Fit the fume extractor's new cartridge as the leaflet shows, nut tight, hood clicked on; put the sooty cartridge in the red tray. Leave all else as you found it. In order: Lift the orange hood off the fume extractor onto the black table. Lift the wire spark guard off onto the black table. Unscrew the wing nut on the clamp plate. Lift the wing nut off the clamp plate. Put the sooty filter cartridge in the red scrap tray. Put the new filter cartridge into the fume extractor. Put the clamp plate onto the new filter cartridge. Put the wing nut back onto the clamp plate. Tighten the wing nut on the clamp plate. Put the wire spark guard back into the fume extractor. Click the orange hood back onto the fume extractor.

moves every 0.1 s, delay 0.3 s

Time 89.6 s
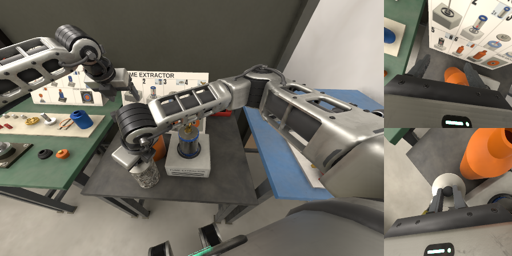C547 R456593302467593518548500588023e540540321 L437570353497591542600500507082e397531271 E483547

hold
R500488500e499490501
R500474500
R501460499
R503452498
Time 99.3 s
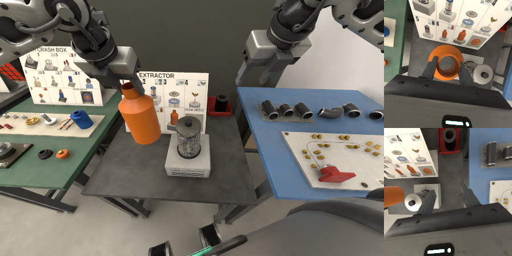C547 R541545337495591542599500512061e608522297 L456545334503591542600500492048e399518272 E483547

L538465492501510500500
L545473491500511500500
L550480490500512500500
L551485489501512500500
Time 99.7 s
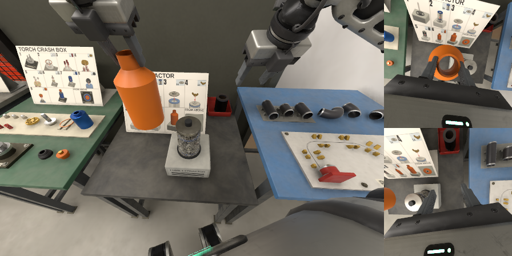C547 R541545337495591542599500512061e608522297 L466526331507591541599500483048e409508276 E483547

L549495489501512500500
L544504490500511500500
L528518494500507500500
L511528497500503499500
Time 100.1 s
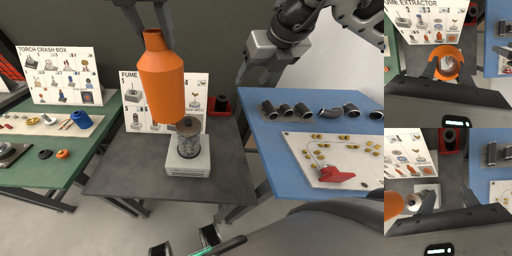C547 R541545337495591542599500512061e608522297 L487518327514591540594501466048e423502280 E483547

L501527499
L499520500500500500500
L500512500
L500508500
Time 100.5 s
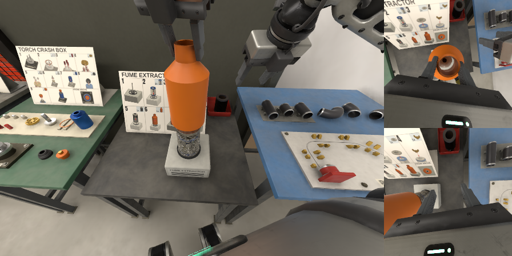C547 R541545337495591542599500512061e608522297 L497527325518591538591500458048e424507283 E483547

L499503500
hold
hold
hold
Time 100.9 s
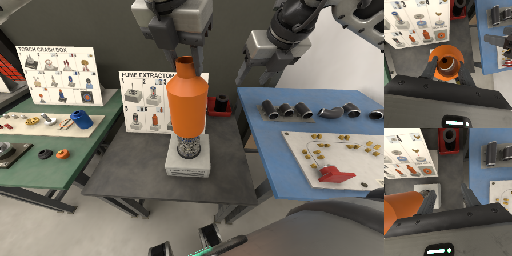C547 R541545337495591542599500512061e608522297 L497532325517591538591500458048e424509283 E483547

L500511500
L500525500
L500537500
L500541500
L500544499
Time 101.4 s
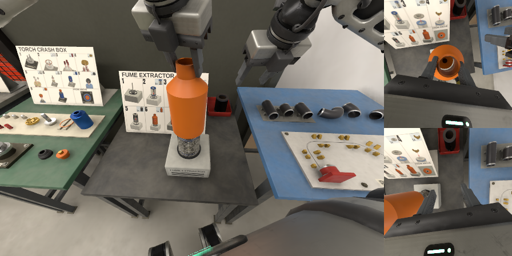C547 R541545337495591542599500512061e608522297 L497535325517591539591500458048e423511284 E483547

L500542499
L500534499
L500524500
L500517500
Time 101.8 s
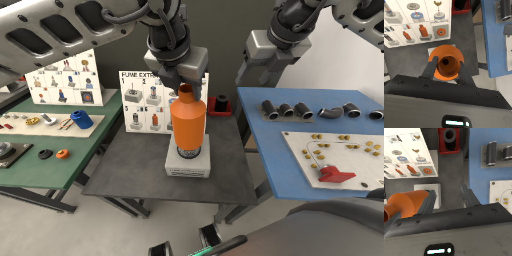C547 R541545337495591542599500512061e608522297 L497553325517590539591500458048e420521284 E483547

L500513499
L500511499
L500510500
L500513500
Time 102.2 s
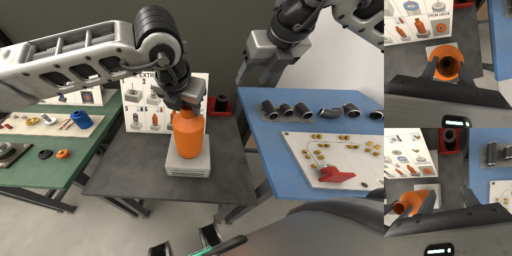C547 R541545337495591542599500512061e608522297 L497564325517591539591500458048e419526284 E483547

L500516500
hold
hold
L500509499
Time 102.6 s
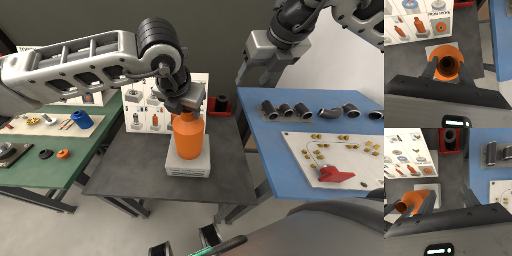C547 R541545337495591542599500512061e608522297 L497565325518590540591500458048e419527285 E483547

L500503499
L500499499
L500497499
L500496499
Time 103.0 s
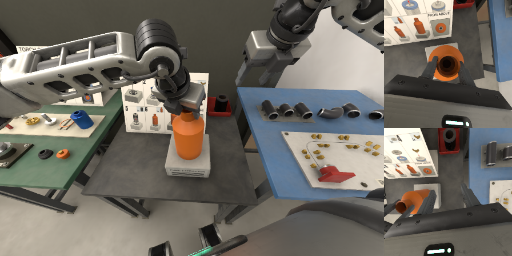C547 R541545337495591542599500512061e608522297 L497564325518590540591500458048e418526284 E483547

hold
hold
L500498499
L500499499
hold
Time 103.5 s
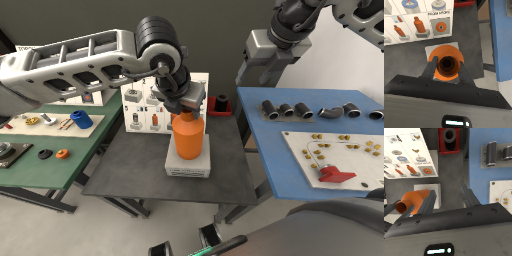C547 R541545337495591542599500512061e608522297 L497564325518590539591500458048e419526284 E483547

L500500500499500500524
hold
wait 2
L500499499
L498491495
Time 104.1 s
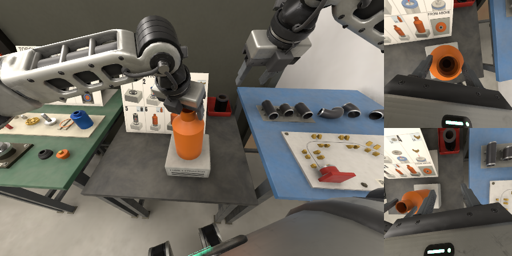C547 R541545337495591542599500512061e608522297 L497564325518591538591500458072e419526284 E483547

L496481491
L493472486
L491466481
L489467477
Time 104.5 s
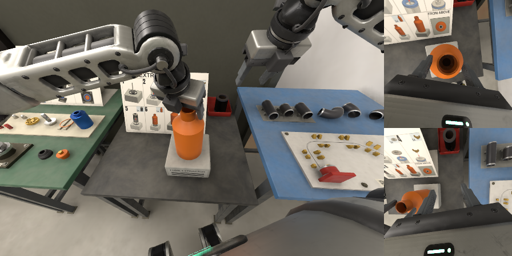C547 R541545337495591542599500512061e608522297 L496559322518591538591500458072e418524284 E483547

L489471477
L491478481
L494484486
L496490491
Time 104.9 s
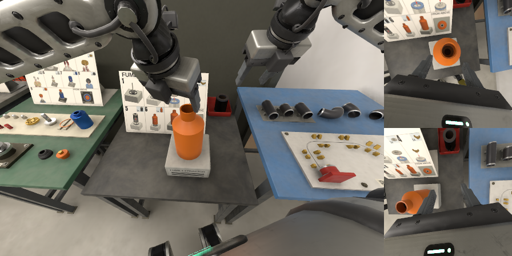C547 R541545337495591542599500512061e608522297 L492547314518591538591500458072e414517281 E483547

L497494494
hold
hold
hold
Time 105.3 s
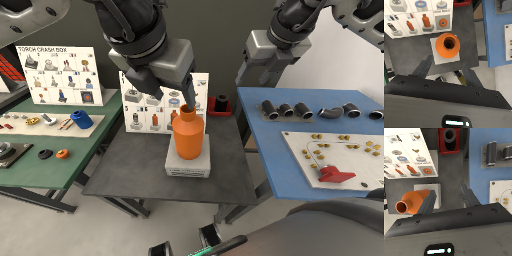C547 R541545337495591542599500512061e608522297 L490542310518591538591500458072e412514280 E483547

hold
hold
hold
hold
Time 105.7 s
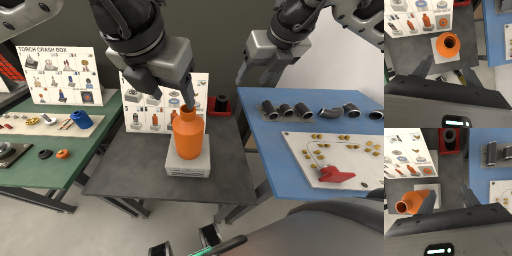C547 R541545337495591542599500512061e608522297 L490542309518591538591500458072e412514280 E483547

hold
hold
hold
hold
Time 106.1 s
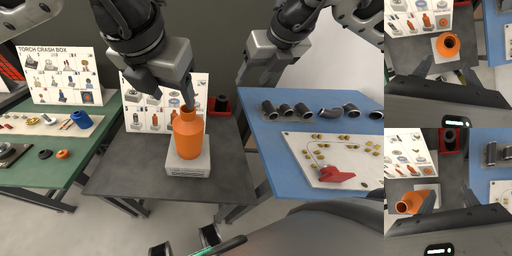C547 R541545337495591542599500512061e608522297 L490542309518591538591500458072e412514280 E483547

done
